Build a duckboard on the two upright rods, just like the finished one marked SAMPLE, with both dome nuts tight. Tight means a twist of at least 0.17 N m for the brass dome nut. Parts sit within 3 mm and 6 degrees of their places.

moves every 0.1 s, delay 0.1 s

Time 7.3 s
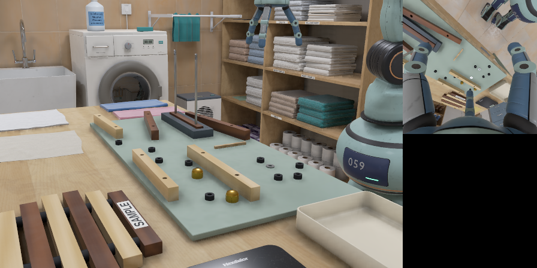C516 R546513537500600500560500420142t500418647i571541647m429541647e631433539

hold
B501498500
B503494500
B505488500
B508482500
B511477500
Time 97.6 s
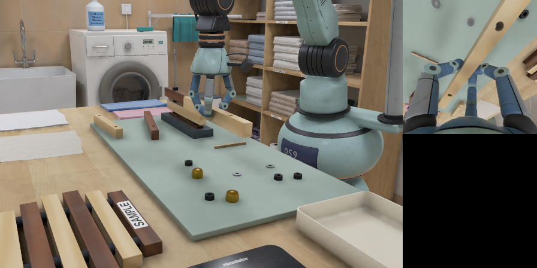C516 R505549482501600500410500455014t500478646i505510641m494510641e558447536

R488467550501500499500t500519491m509488493
R488469550501500498500
R489469551
R490472551502500499500
R490474551502500499500
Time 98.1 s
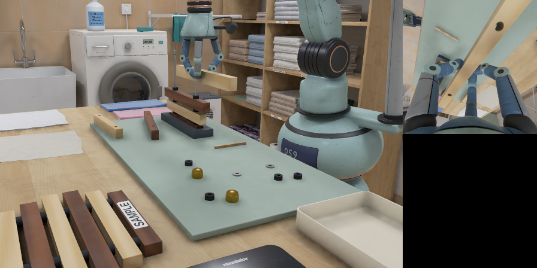C516 R498531509503600500411502455014t500478646i505510641m494510641e566439551

R489476552i491488493m508489493
R488476555502500499500
R488478556
R489481556501500499500
R489482556501500499500
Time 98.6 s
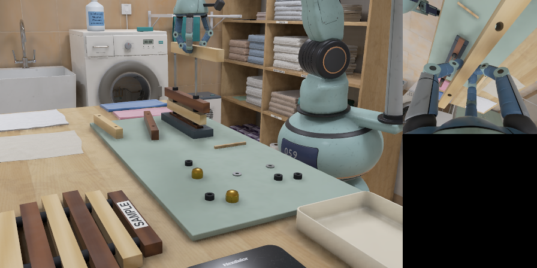C516 R492518538504600501411504455014t500478646i505510641m494510641e572436559

R489482556502500499500t500518492i493489493m507489494
R488487555
R487493550
R489503538501500499500t500518492m507490494
R492511525
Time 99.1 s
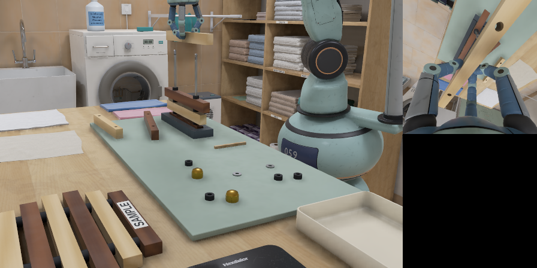C516 R486511567505600502411506455014t500478647i505510641m494510641e570436562

R495514512
R498512504
R500506500
hold
R500500500
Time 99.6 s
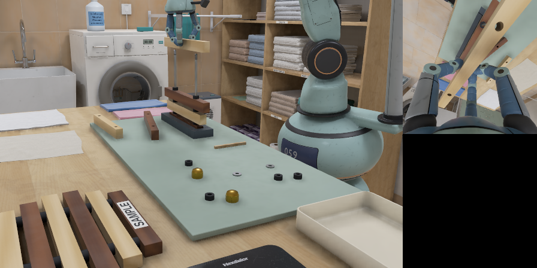C516 R485517571506600503411507455014t500478647i505510641m494510641e566437564

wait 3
R501501500500499500500
R501503501
R501506501500499500500
R500509500
R500508500
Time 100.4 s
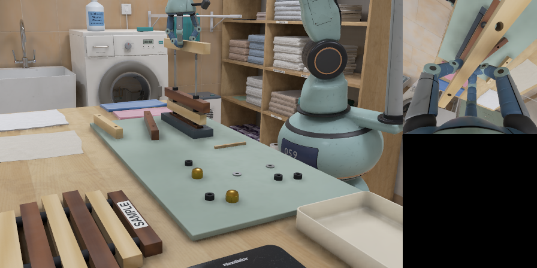C516 R485518572506600503411507454014t500478647i505510641m494510641e566437564

R500506500
hold
hold
hold
R500510500
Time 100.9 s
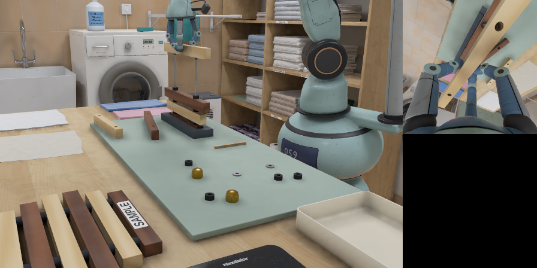C516 R485521572506600503412507454014t500478647i505510641m494510641e565438564

R501521500
R501529500
R501534500
R500536501
R499535501
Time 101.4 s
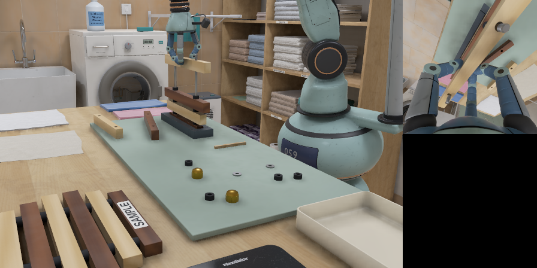C516 R485533572506600503412507454014t500478647i505510641m494510641e562439564

R500530501
R501524500
R501517500
R500511500t500513494i494493495m505493496
R500505500t500505499i498497499m502497499
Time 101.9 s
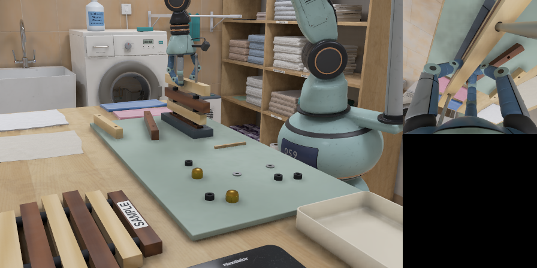C516 R485549572506600503412507454014t500478647i505510641m494510641e556441564

Rt500499500i501500500m499500500
Rt500497500i503501500m497501500
Rt500495499i504502500m496502500
Rt500493499i514505503m487504503
Rt500496500i516504504m486504504
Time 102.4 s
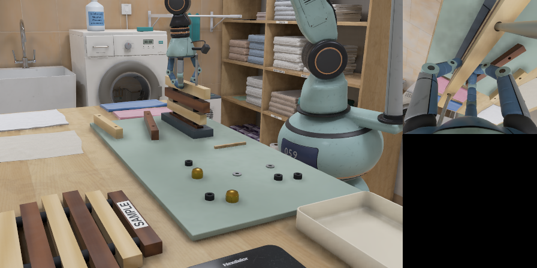C516 R485550572506600503412507454021t500474647i508512641m491511642e555441564

Rt500499500i513502504m488502504
Ri507500502m493501502
Ri504500501
hold
hold
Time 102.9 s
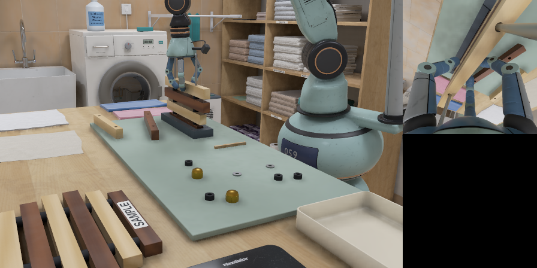C516 R485550572506600503412507454042t500470646i524515646m476515646e555441564

R499485500m499500500
R498469500
R499454500
R499444501
R499441500
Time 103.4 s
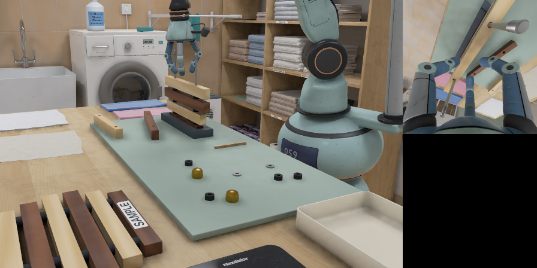C516 R485535572506600503411506454043t500470646i525515646m475515646e560439564

R500443496t500505500i497498500m504498500
R503458484500500500500
R504475470t500505500i497498500
R505494455t500503499i497498499m503498499
R504509446499499500500t500512495i485491493m515491493
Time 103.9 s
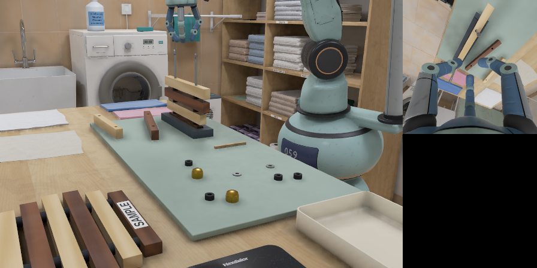C516 R486512563505600503411506454034t500476646i522513646m478513646e568437562

R504520442499499501500t500504499i495497499m505497499
R504526443t500510497i488493495m512493495
R504531445499499501500t500494503i507504504m493504504
R504534446498499501500
R504536447498500502500t500492503
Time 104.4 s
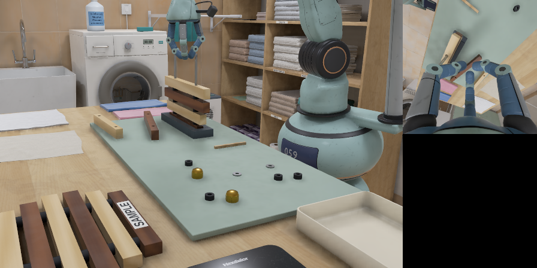C516 R488525532504600503412505452018t500482645i514508644m486508644e566438557

R505537449498500502500
R504538449498499501500
R503538450498499501500
R503540452
R504541453
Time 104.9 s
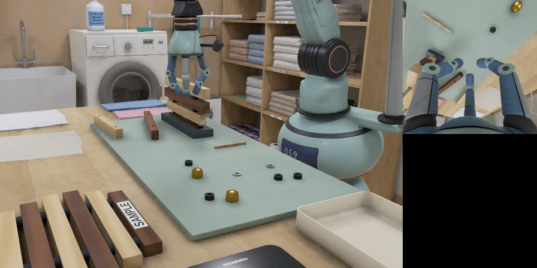C516 R491545505502600502412502452031t500476647i520512646m480512647e557443547

R503541457499499501500
R502541462498499502500
R502537473
R501530483
R500522493
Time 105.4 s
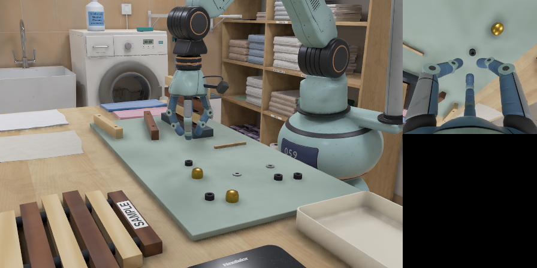C516 R492565485500600501413501451031t500476647i520512646m480512647e548454533

R500514499
R500507501
hold
hold
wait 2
R499511499
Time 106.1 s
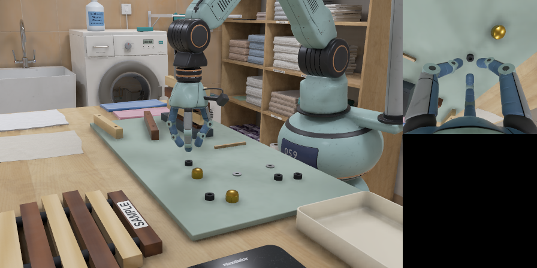C516 R492570485500600500413500451031t500476647i520512646m480512647e546456530

R499521499
R498524500
R499520500
R500514501
R501508501
